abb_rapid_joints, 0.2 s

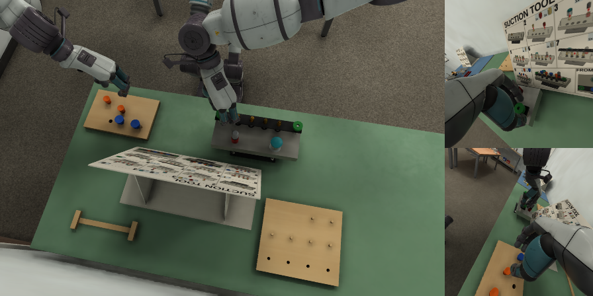R joints 140 66 -94 119 117 -62 -31, 610 -183 956, 0 0 -100, 17 99 0, 40, tips 22 28 153, 34 89 154, 9 88 155. L joints -18 141 59 130 79 -92 132, 627 155 924, 0 0 -100, -69 -72 0, 31, tips 21 -32 153, 33 -83 154, 9 -84 154. Torso joints 276. Base. Camera 1054 271 1772, -35 -10 -93, -19 98 -3
T_ROB_R: MoveAbsJ [140.4,65.8,-94.3,119.1,117.3,-62.0,-30.7], vmax, fine, tool0;
T_ROB_R: g_MoveTo 40.1;
T_ROB_R: Set_thumb [21.5,27.9,152.9];
T_ROB_R: Set_index [33.9,88.6,154.3];
T_ROB_R: Set_middle [9.2,88.2,154.5];
T_ROB_L: MoveAbsJ [-17.6,141.0,59.2,130.1,79.2,-92.0,131.5], vmax, fine, tool0;
T_ROB_L: g_MoveTo 31.1;
T_ROB_L: Set_thumb [20.9,-32.1,153.5];
T_ROB_L: Set_index [33.3,-83.4,154.5];
T_ROB_L: Set_middle [8.7,-83.8,154.1];
Set_torso [275.9];
Set_base [0.0,0.0,0.0];

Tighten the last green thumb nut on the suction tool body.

T_ROB_R: g_MoveTo 40.0;
T_ROB_R: Set_thumb [21.6,27.9,152.8];
T_ROB_R: Set_index [33.1,88.9,154.4];
T_ROB_R: Set_middle [9.2,88.1,154.5];
T_ROB_L: MoveAbsJ [-17.5,140.9,59.1,130.4,78.8,-92.0,131.6], vmax, fine, tool0;
T_ROB_L: g_MoveTo 28.4;
T_ROB_L: Set_thumb [20.9,-35.6,153.5];
T_ROB_L: Set_index [33.3,-81.4,154.5];
T_ROB_L: Set_middle [8.6,-83.0,154.0];
Set_base [0.0,0.1,0.0];
